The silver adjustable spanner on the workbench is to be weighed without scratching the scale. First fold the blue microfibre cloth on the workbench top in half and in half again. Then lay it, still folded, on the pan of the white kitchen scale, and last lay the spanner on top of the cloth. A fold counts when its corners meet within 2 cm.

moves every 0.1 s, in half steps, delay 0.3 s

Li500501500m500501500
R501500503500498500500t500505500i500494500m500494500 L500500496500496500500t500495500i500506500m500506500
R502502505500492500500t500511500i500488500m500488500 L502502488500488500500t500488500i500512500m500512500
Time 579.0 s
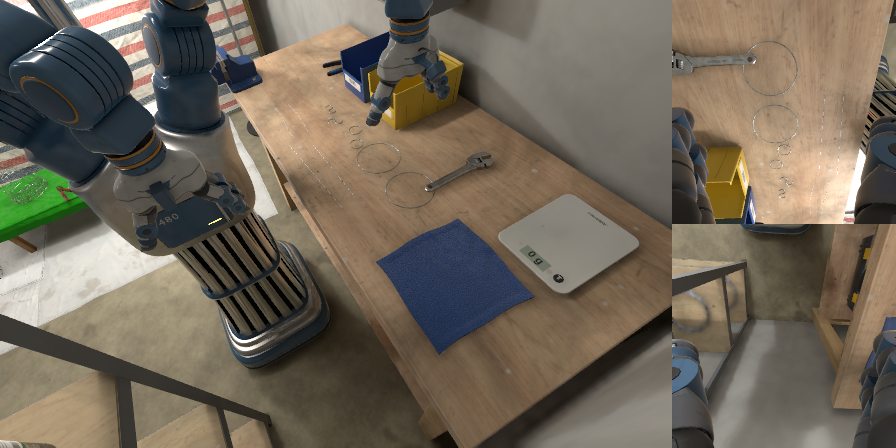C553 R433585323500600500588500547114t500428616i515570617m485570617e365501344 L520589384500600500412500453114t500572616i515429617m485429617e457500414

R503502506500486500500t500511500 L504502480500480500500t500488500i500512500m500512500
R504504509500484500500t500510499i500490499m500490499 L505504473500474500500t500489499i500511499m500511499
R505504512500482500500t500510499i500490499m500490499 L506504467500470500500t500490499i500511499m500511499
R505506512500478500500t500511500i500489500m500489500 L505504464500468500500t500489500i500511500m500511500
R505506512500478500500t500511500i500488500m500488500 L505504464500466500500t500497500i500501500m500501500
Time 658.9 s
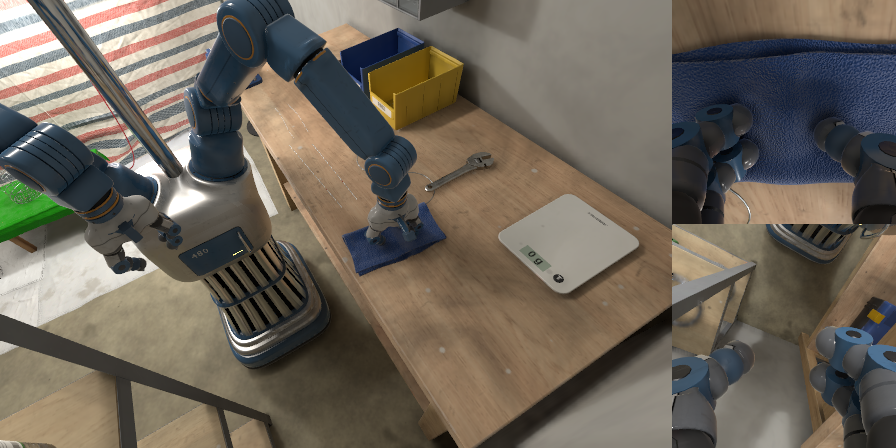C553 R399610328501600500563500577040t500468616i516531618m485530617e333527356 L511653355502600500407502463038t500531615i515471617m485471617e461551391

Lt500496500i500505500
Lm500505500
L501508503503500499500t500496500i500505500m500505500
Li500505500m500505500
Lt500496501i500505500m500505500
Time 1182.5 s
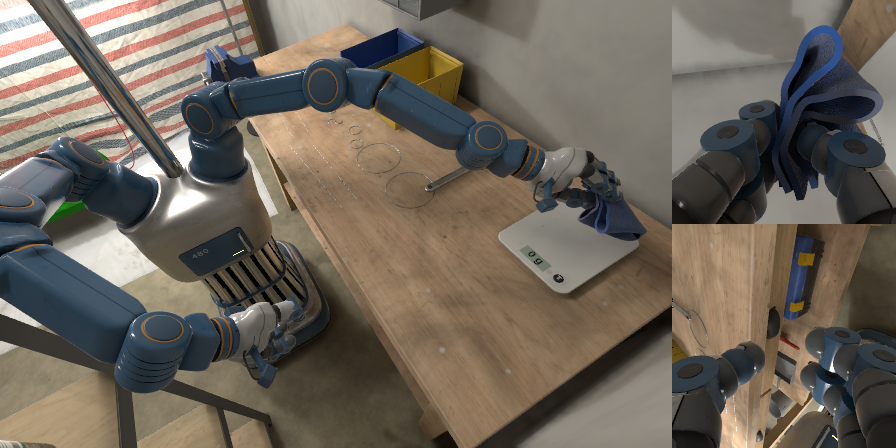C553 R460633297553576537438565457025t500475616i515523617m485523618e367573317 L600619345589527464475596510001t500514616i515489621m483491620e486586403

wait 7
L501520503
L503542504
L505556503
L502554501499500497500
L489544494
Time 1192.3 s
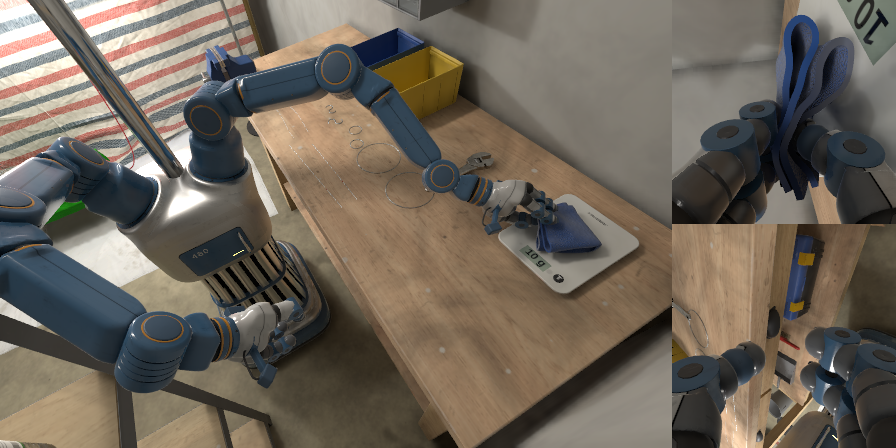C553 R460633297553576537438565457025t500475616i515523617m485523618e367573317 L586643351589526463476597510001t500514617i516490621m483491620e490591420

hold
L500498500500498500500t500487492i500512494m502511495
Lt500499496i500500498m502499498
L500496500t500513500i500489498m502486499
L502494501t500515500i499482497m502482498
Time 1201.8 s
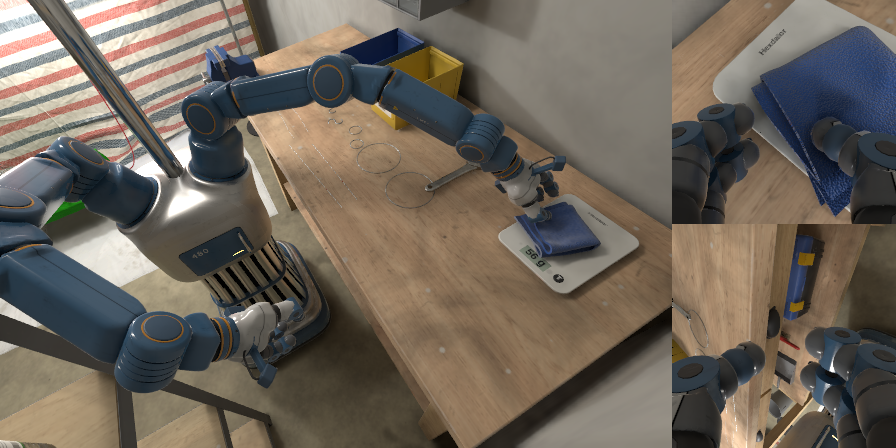C553 R459633297553576537438565457025t500475616i515523617m485523618e367573317 L591646362568569476465501406037t500531616i515471617m485471617e487587408

L493498501
L495500502
L497500501
hold
hold
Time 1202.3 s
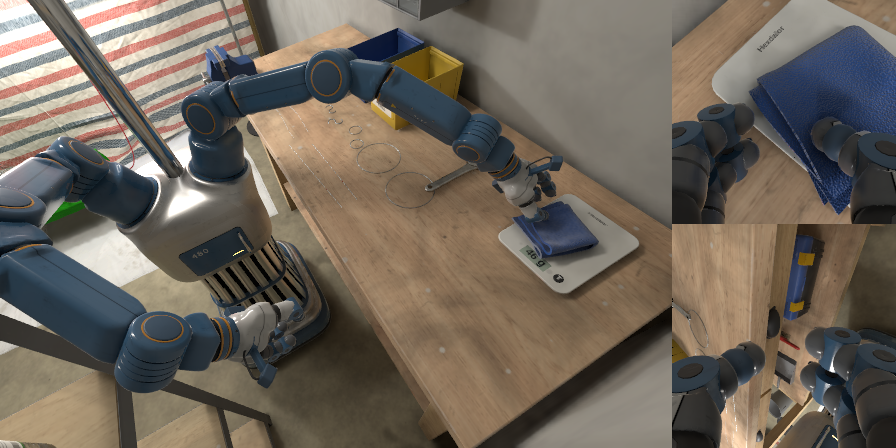C553 R459633297553576537438565457025t500475616i515523617m485523618e367573317 L590646362568569476465501406037t500531616i515471617m485471617e487585408

L499500502
L494500508
L488500514
L484502518
L483502516501500503500
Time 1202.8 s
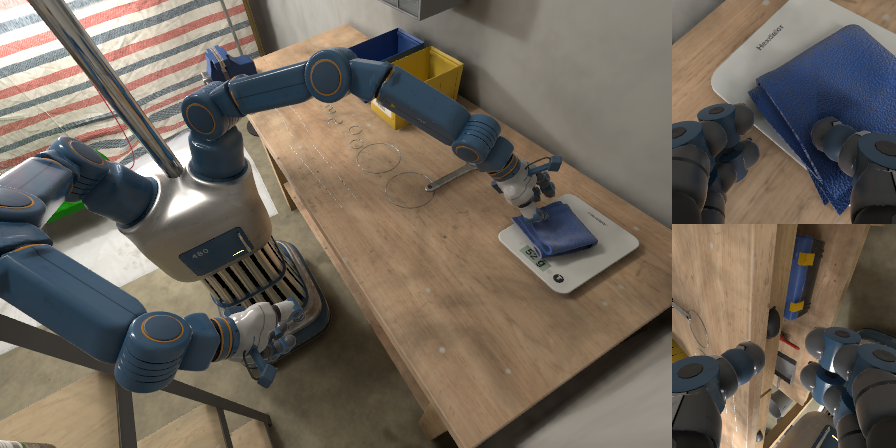C553 R460633297553576537438565457025t500475616i515523617m485523618e367573317 L589646362568569476465501406037t500531616i515471617m485471617e487583409

L483502511
L482502509501500503500
L479502505501500503500
L482502504501500503500
L490502502
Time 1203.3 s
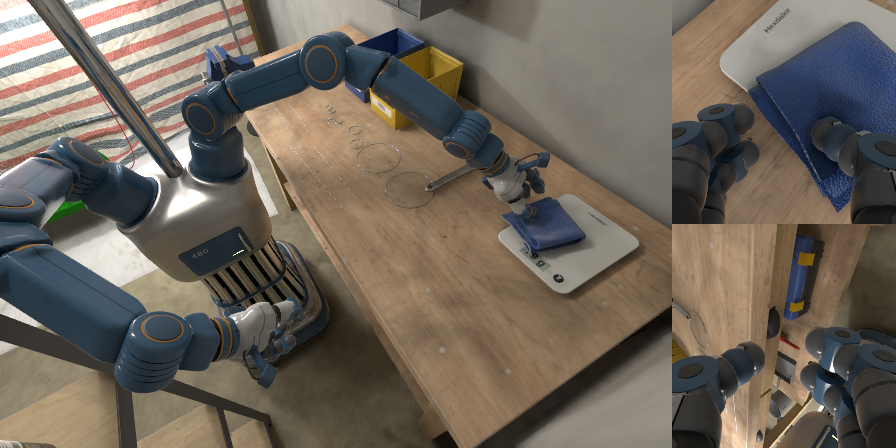C553 R460633297553576537438565457025t500475616i515523617m485523618e367573317 L585647366567570476465501406037t500531616i515471617m485471617e485577411

hold
hold
hold
L490502502501500503500
L482506504
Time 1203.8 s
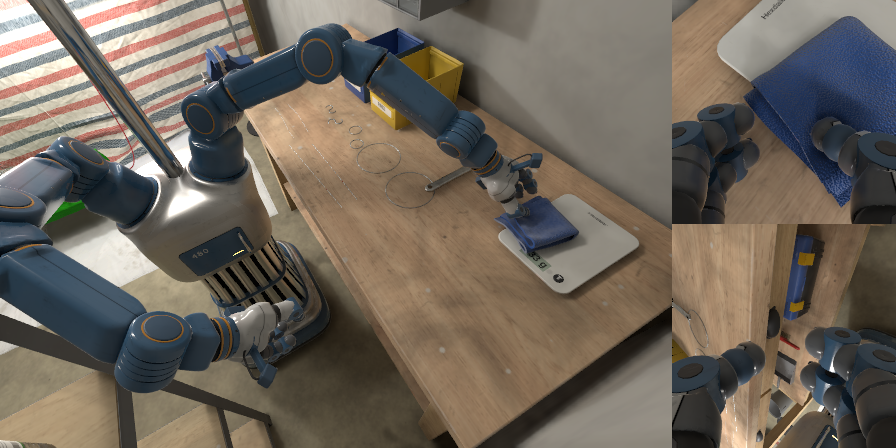C553 R460633297553576537438565457025t500475616i515523617m485523618e367573317 L582647366566571476465501406037t500530616i515471617m485471617e484575411

L479508505503500504500
L478508504502500505500
L479508505502500505500
L480506508502500505500
L480506508502500505500
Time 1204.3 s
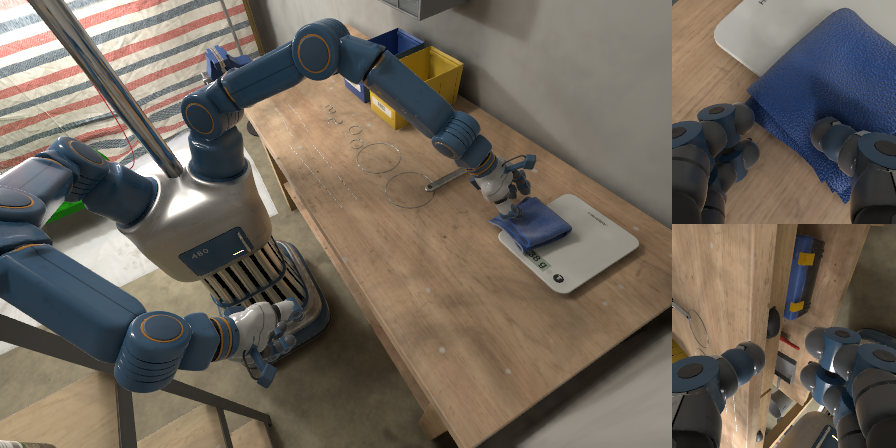C553 R459633297553576537438565457025t500475616i515523617m485523618e367573317 L578649367564573477465501406037t500530616i515471617m485471617e483572411

L480506508503500506500
L480504508503500506500
L483504507t500501501e494488499
L490502506501500503500e496494495
L497500501
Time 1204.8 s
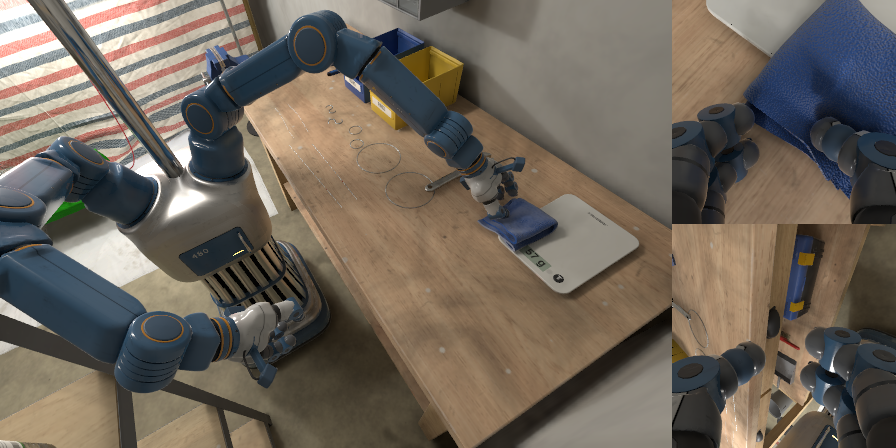C553 R460633297553576537438565457025t500475616i515523617m485523618e367573317 L573650369560577479465501406037t500530616i515471617m485471617e481569412

hold
hold
L479500498501500503500
L460500495t500501499
L448498491503500504500
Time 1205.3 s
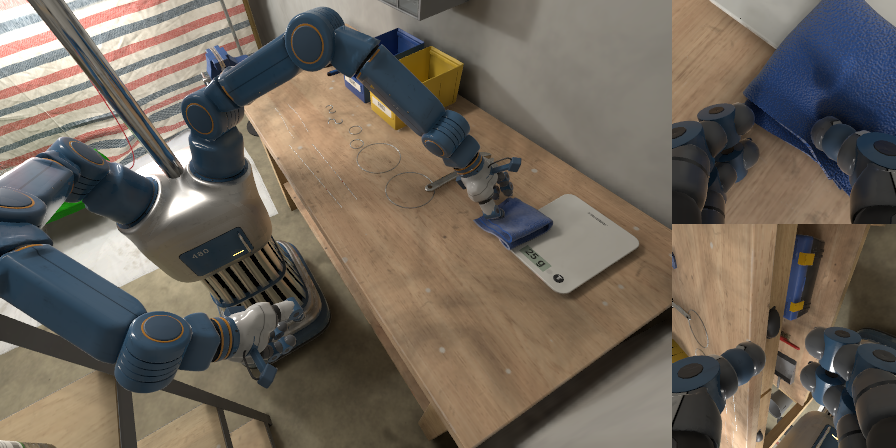C553 R460633297553576537438565457025t500475616i515523617m485523618e367573317 L571651369559578479465501406037t500531617i515471617m485471617e481568412

L446500492502500505500
L446500492502500505500
L446500492502500505500
L442500485503502506500t500499500
L442500481503500506500
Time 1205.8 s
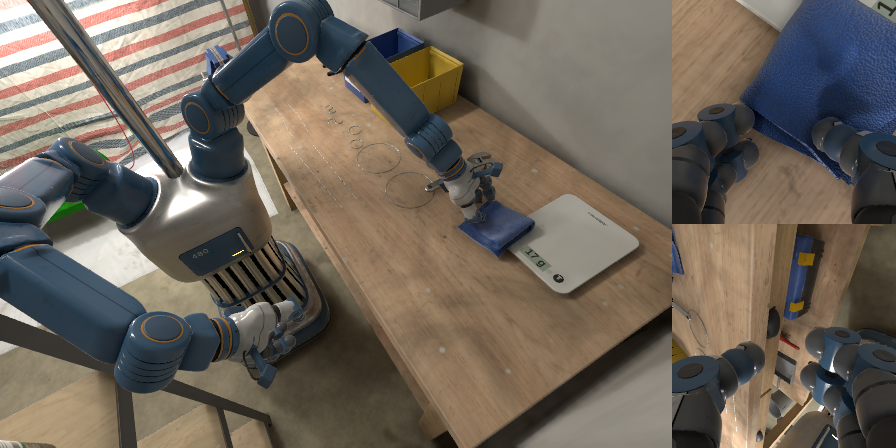C553 R460633297553576537438565457025t500475616i515523617m485523618e367573317 L558651367556580480465501406038t500531616i515471617m485471617e475559408

L440500477503500508500
L438498472503500508500
L438500467503500508500t500500501e472480472
L438500463503500508500
L438500463503500508500t500501501
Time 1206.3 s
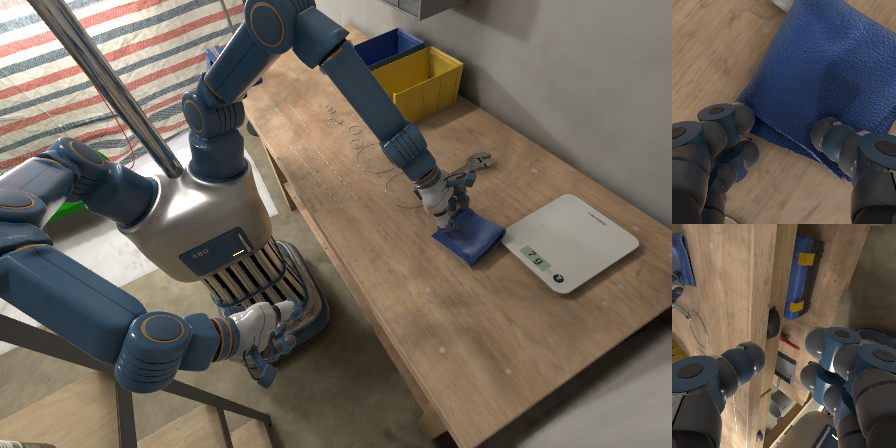C553 R460633297553576537438565457025t500475616i515523617m485523618e367573317 L542651362551584482465501406037t500530615i515471617m485471617e467552403

L438500463503500508500
L437500465503500508500
L437500469505500507500
L436500480503500506500
L437500491501500507500t500501500
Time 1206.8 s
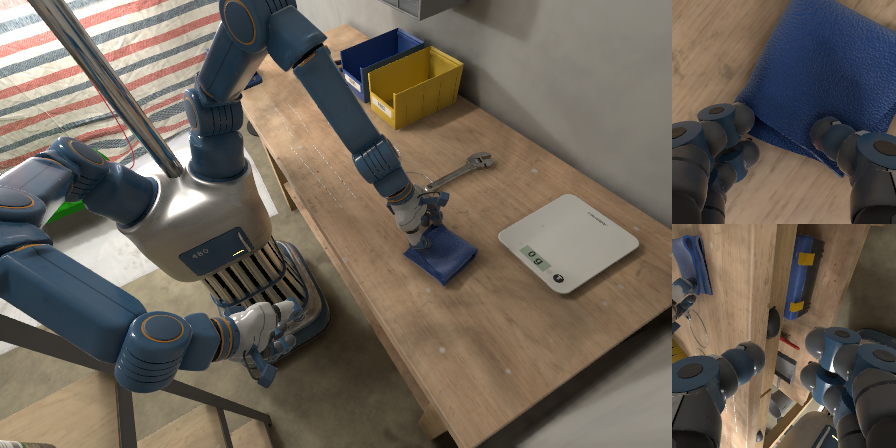C553 R460633297553576537438565457025t500475616i515523617m485523618e367573317 L526651352545588483465500406037t500530616i515471617m485471617e460548396

L439500504502500505500
L441500514502500505500
L446500521502500505500e470478505
L450500526503500504500
L451500528503500504500
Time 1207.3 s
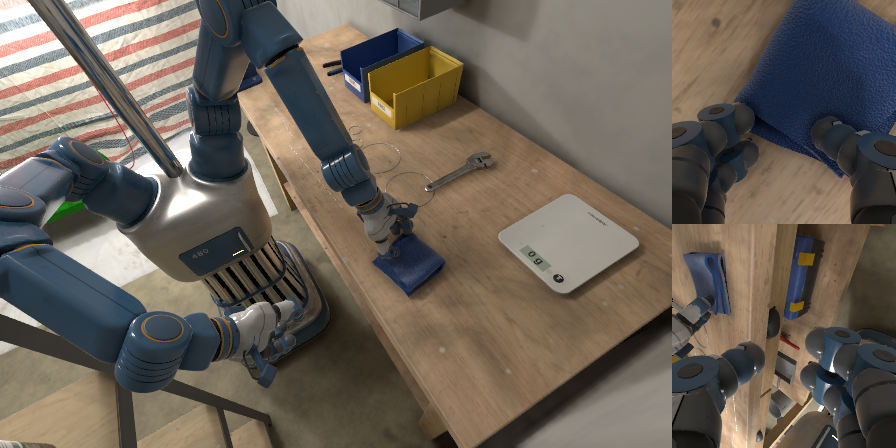C553 R460633297553576537438565457025t500475616i515523617m485523618e367573317 L509651350540590485465500406038t500531616i515471617m485471617e453542395

L453500529t500500499
L459500526501500503500
L466500521501500503500
L482500513
Lt500499500
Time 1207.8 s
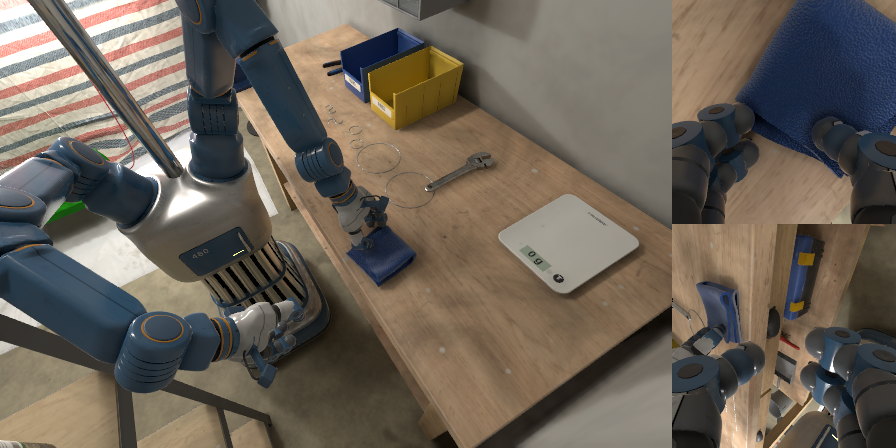C553 R459633297553576537438565457025t500475616i515523617m485523618e367573317 L496650357537592486465500406038t500531616i515471617m485471617e445537397

L499500502
Li500502500m500501500
L497500501t500497499i500504499m500503499
L483500502t500496499i500505499m500505499
L469500504m500504499
L460500504t500498500i500502500m500502500
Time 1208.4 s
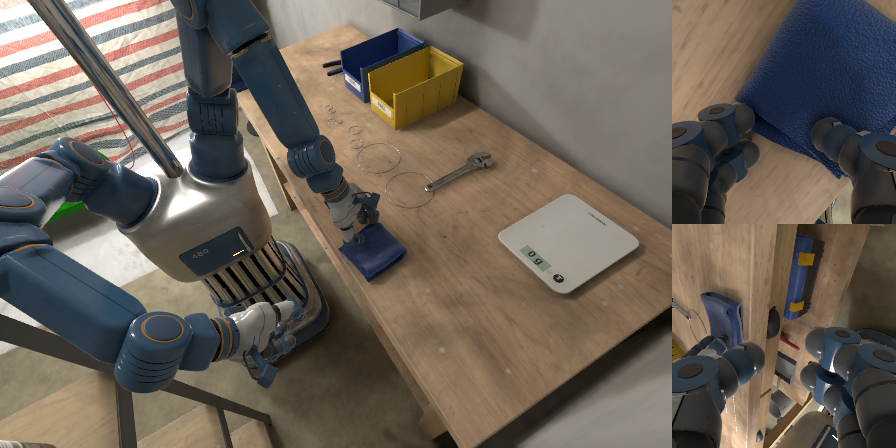C553 R459633297553576537438565457025t500475616i515523617m485523618e367573317 L493650359537592487465500406036t500530615i515472617m485471617e443536397

L459500505
L461500505502500501500t500501500
L467500503
L480500503t500501501e476496485
Li500499500e486500488
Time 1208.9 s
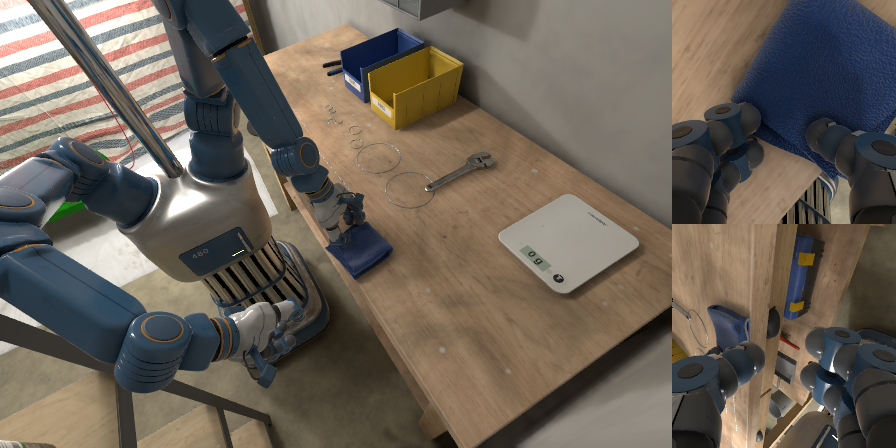C553 R459633297553576537438565457025t500475616i515523617m485523618e367573317 L484651360537592487465501406030t500527615i515475617m485474617e436534394

Lt500501501m500499500
hold
hold
hold
L500484500t500503501i500497501m500497501
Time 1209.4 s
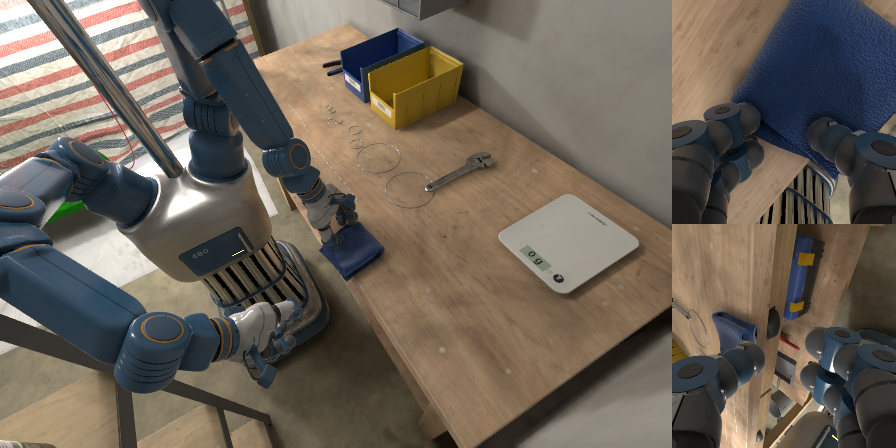C553 R460633297553576537438565457025t500475616i515523617m485523618e367573317 L481651360536592487465501406031t500528615i515475617m485474617e433533393

L498468499501502498500t500513502i500487502m500487502
L496464498508504497500t500525501i500476501m500476501
L492468494515506497500t500526500i500476501m500476501
L491474491522508498500i500479499m500480499
L490480488528512499500
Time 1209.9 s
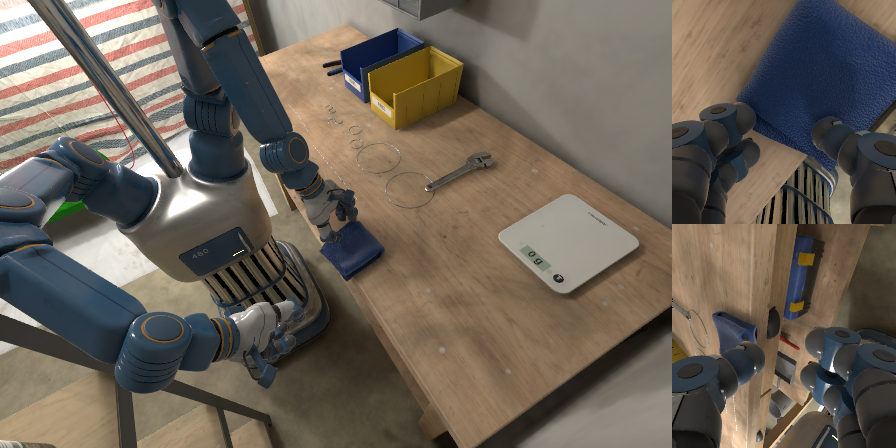C553 R460633298553576537438565457025t500475616i515523617m485523618e367573317 L481645360537592489463504407050t500537617i515466619m485465618e435531401

L489484487530512498500t500505499
L486484488531512496500i500496499
L486484488531514496500
L489486487531514496500
L489486487530512498500
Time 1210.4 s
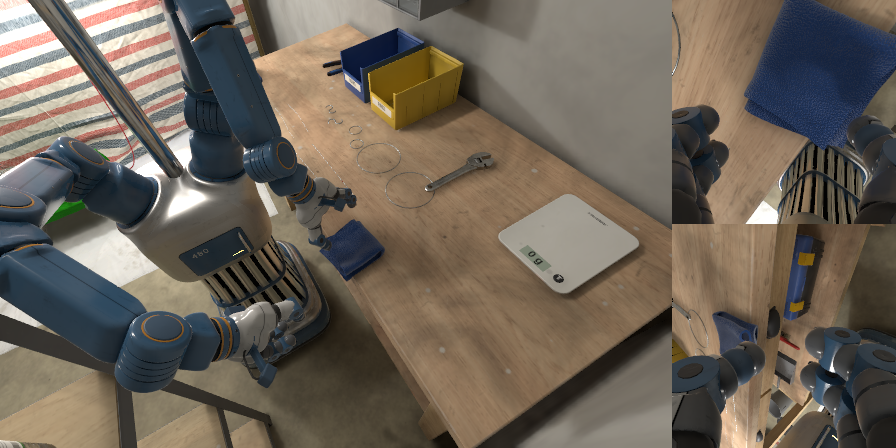C553 R460633297553576537438565457025t500475616i515523617m485523618e367573317 L478640357539592509455527415088t500557616i515446618m485446618e435532399

L486486488530512498500
L488486489531512496500
L488488489531514496500
L487494486530514495500
L485500485528516494500
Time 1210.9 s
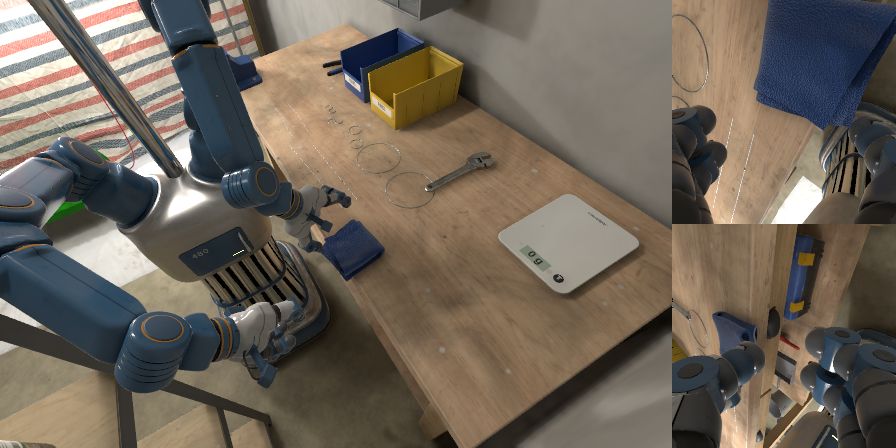C553 R459633297553576537438565457025t500475616i515523617m485523618e367573317 L475636354544585530446552433090t500557616i515444618m485445618e432535389

L482514484523518492500
L481526481517518489500
L485528485512514490500
L489522490505510494500
L494512495502506496500
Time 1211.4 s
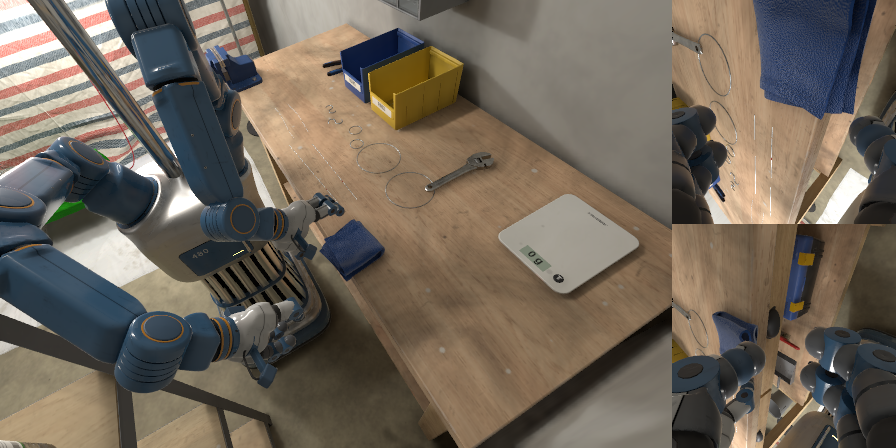C553 R459633297553576537438565457025t500475616i515523617m485523618e367573317 L470638349555573541442569456090t500557616i515444618m485445618e426541376

hold
L499500502
hold
Lt500498500i500502500m500502500
L503494499498506504500t500492500i500508500m500508500
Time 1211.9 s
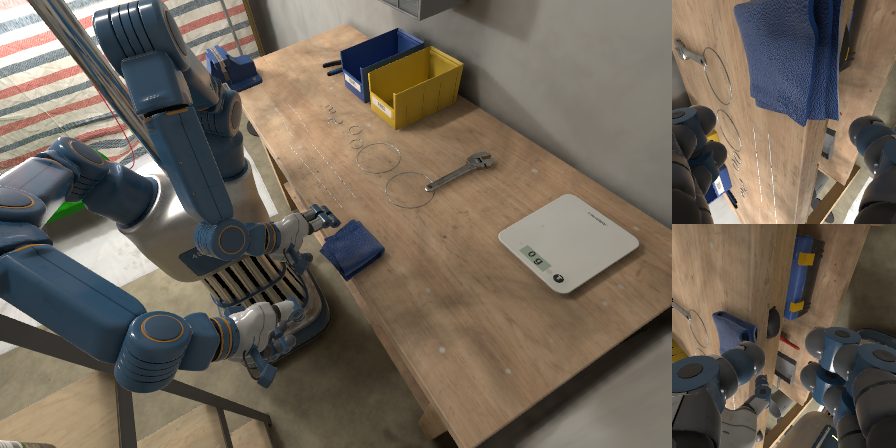C553 R459633297553576537438565457025t500475616i515523617m485523618e367573317 L469641347559570540442572461090t500557616i515444618m485445618e424543373

L505492498497514505500t500489500i500512500m500512500
L510488498497520510500t500489500i500512500m500512500
L511486497495526513500t500489500i500512500m500512500
L512484495494530515500t500489500i500512500m500512500
L514482496494530515500t500488500i500512500m500512500
L514482496496530516500t500488500i500512500m500512500
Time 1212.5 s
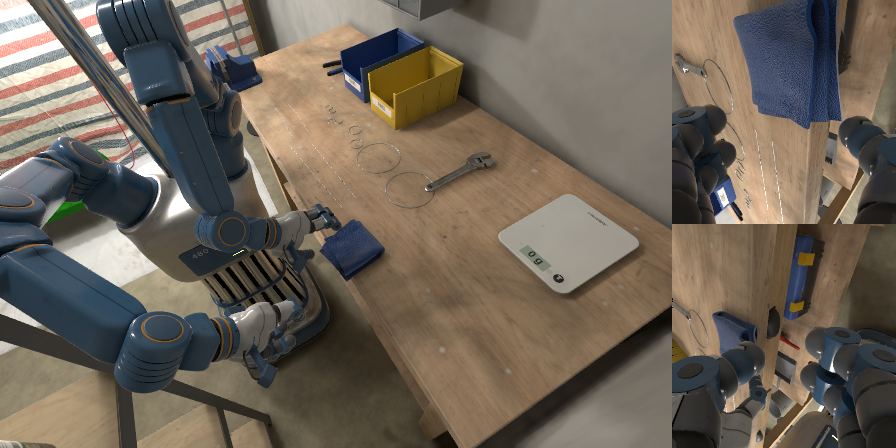C553 R459633297553576537438565457025t500475616i515523617m485523618e367573317 L470639347560574532434568467069t500547616i515455618m485455618e427539379

L514484494496530516500t500492500i500507500m500506500
L514488494496532516500t500495499i500504499m500504499
L514488494499532515500i500503500m500503500
L516490495499530515500t500497499i500502499m500502499
L514492494499530515500t500493497i500506498m500506498
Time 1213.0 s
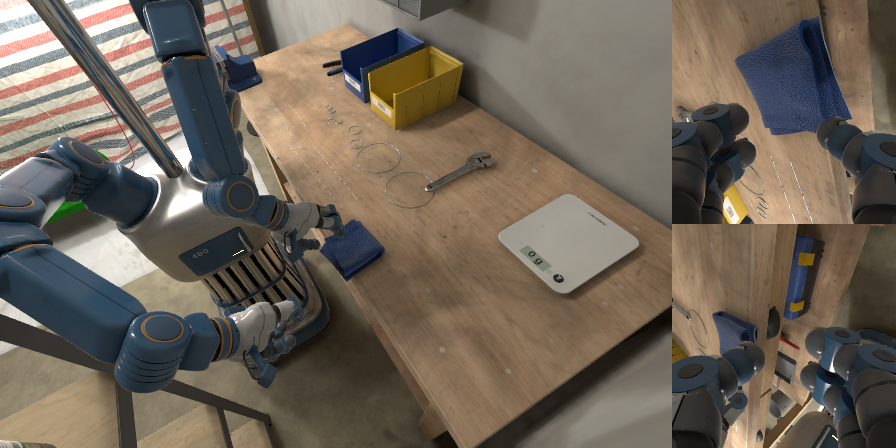C553 R459633297553576537438565457025t500475616i515523617m485523618e367573317 L474635345554583512418555486041t500533616i515469618m485469618e433534392

L514494494501532514500t500498500i500502500m500501500
L515494492504532514500t500496499i500504499m500504499
L515498492504532514500t500501502i500500501m500500501
L515500492506532514500t500499500i500501500m500501500
L517500493506532514500t500494498i500505499m500505499
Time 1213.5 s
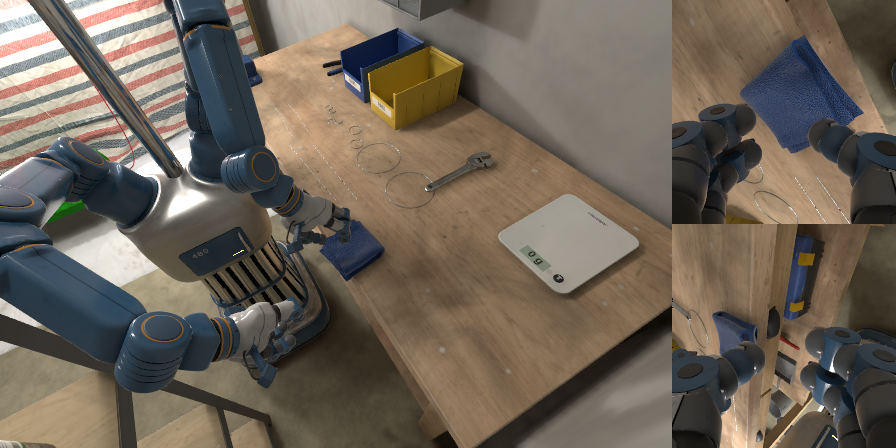C553 R459633297553576537438565457025t500475616i515523617m485523618e367573317 L478633344543590498411543512032t500528615i515473617m485473617e439533401

L515500492506532514500t500499500i500501500m500501500
L515502492507532513500t500496499i500504499m500504499
L515502492507532513500t500503502i500498501m500498501
L515502492507532513500
L515502492506532514500
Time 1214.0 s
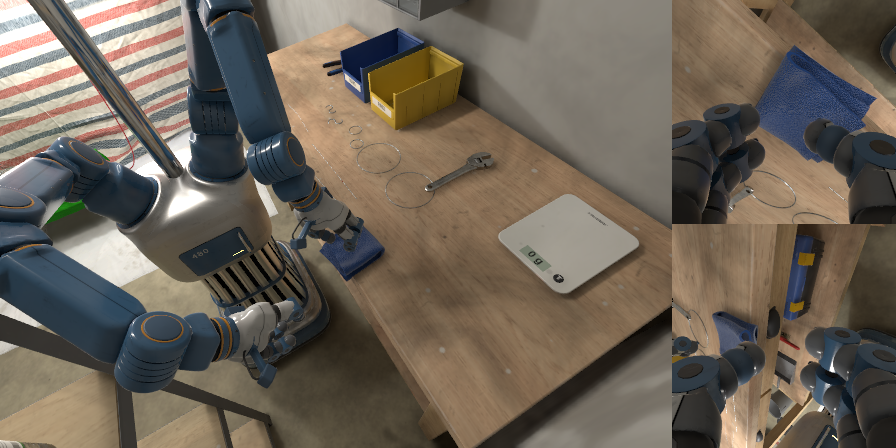C553 R459633297553576537438565457025t500475616i515523617m485523618e367573317 L483633341529595492414530541027t500525614i515475616m485475616e446535403

L515502492506532514500
L515502492507532513500t500501500
L515502492507532513500e533524497
L515506492505530512500e538528500
L514518494506526510500e538530497
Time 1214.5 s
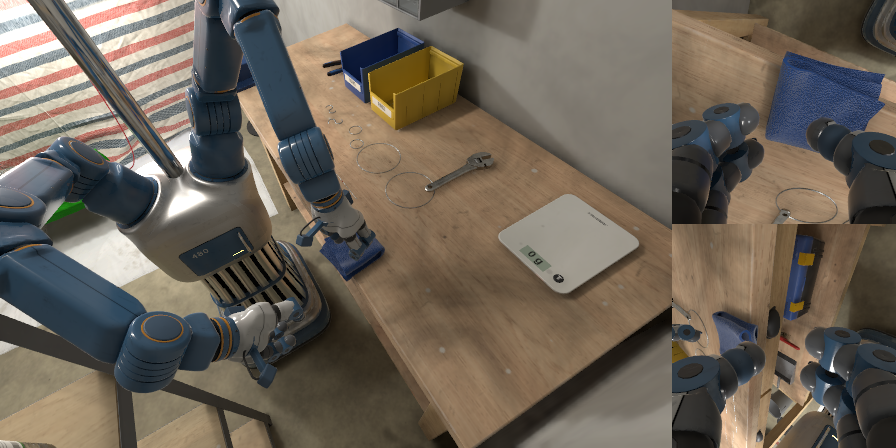C553 R459633297553576537438565457025t500475616i515523617m485523618e367573317 L487634339514599492427516567031t500527616i515474617m485474617e453539403

L510526494505520507500e535530494
L505532496502510505500e527526496
L500530500e521520500
L499518502e512512502
hold
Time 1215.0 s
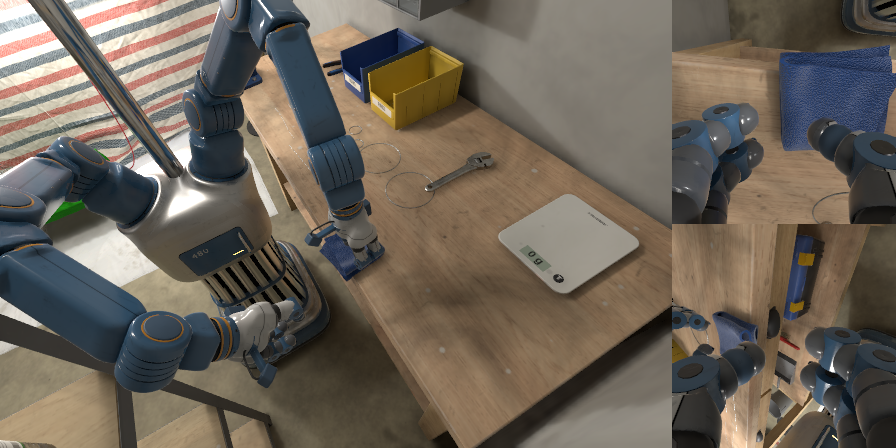C553 R460633297553576537438565457025t500475616i515523617m485523618e367573317 L491638337503600495444506583031t500528616i515474617m485474617e462547402

hold
hold
L499512502499500497500
L499526502497500496500e514512503
L498532499496500498500e521520507
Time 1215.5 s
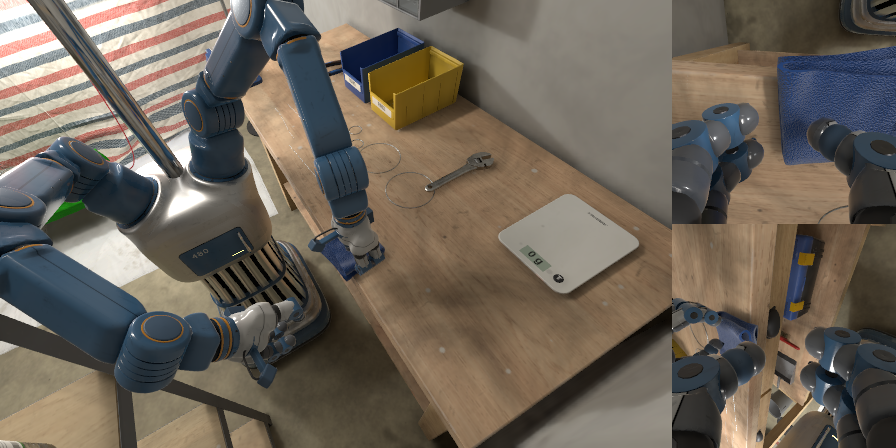C553 R459633297553576537438565457025t500475616i515523617m485523618e367573317 L491642337503600495444506583031t500528616i515474617m485474617e464549402

L502532501496500498500e521520507
L510522507e519516510
L520508513e518514516
L527502517e515510519
L529500518e515510519
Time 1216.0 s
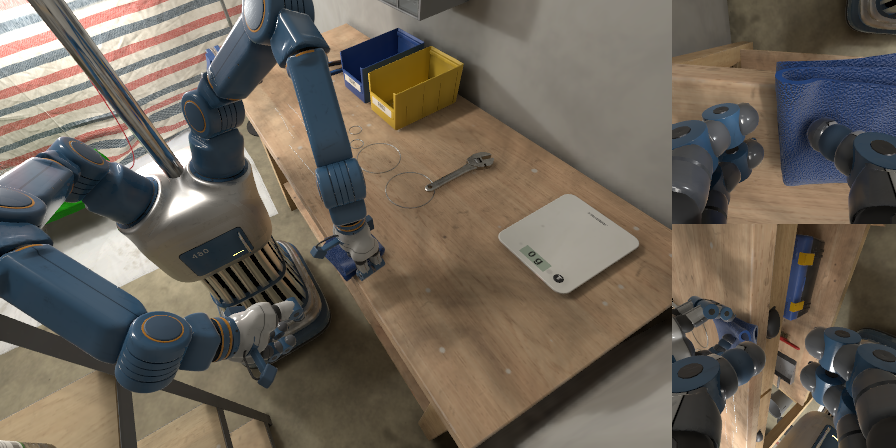C553 R460633297553576537438565457025t500475616i515523617m485523618e367573317 L492649338505600493444509583031t500528616i515474617m485474617e468553403

L529500518e516512522
L529500518e513510518
L527500517e509506514
L522498514t500501500
L513500509
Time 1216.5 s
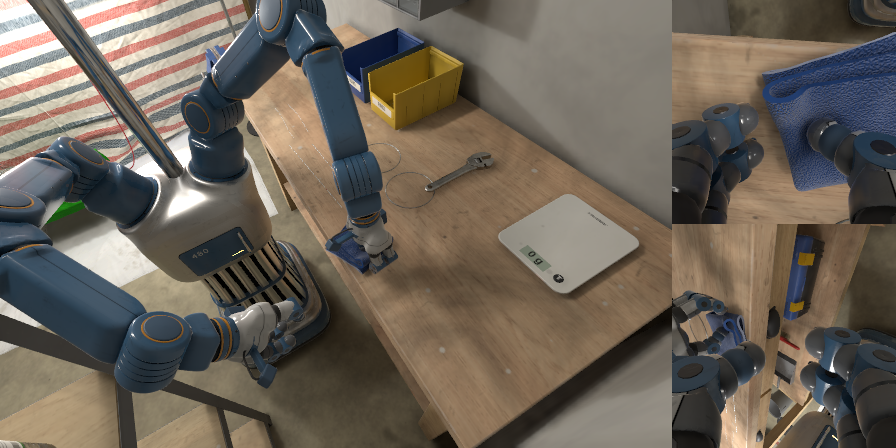C553 R459633297553576537438565457025t500475616i515523617m485523618e367573317 L499650342505600493444509583031t500528616i515474617m485474617e473556408

hold
hold
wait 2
L501500503500494500500
L503500504502486501500
L503500504504478502500
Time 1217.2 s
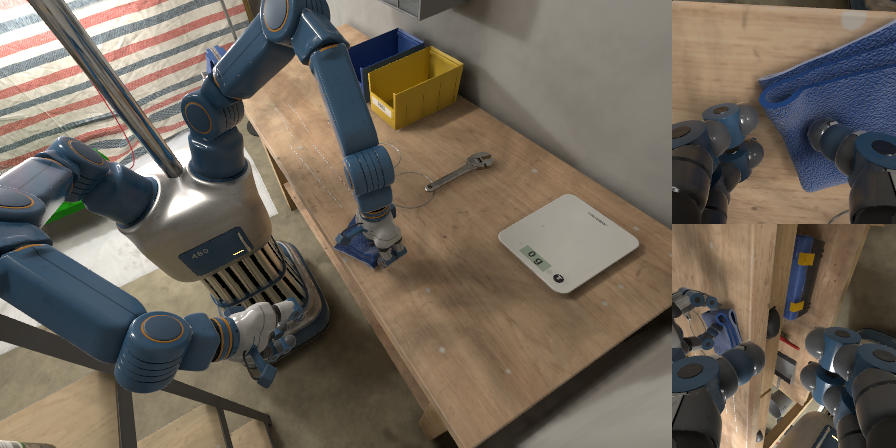C553 R459633297553576537438565457025t500475616i515523617m485523618e367573317 L503649344505600493444509583032t500528616i515474617m485474617e473557410

L504500505503472504500
L504500505503472504500
L503500506504474502500
L504500505504480502500
L503500504502486501500t500499500
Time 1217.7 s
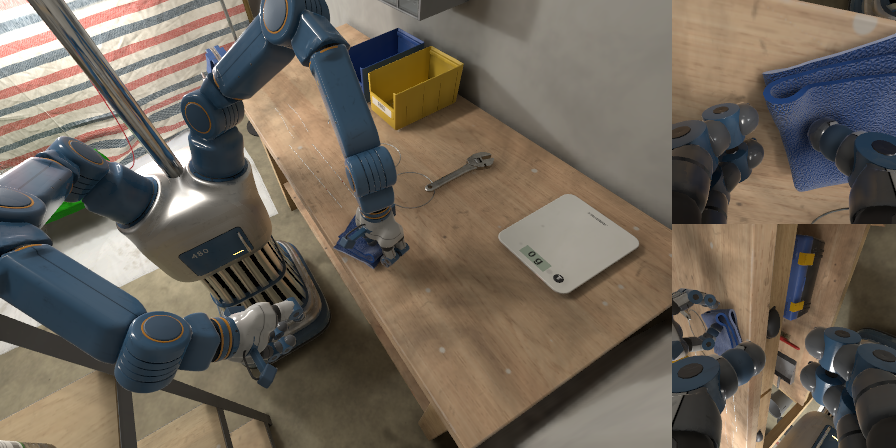C553 R459633297553576537438565457025t500475616i515523617m485523618e367573317 L504650345504600495430506571032t500528616i515474617m485474617e473557408

L501500503500492500500
hold
hold
hold
Lt500495500i500505500m500505500
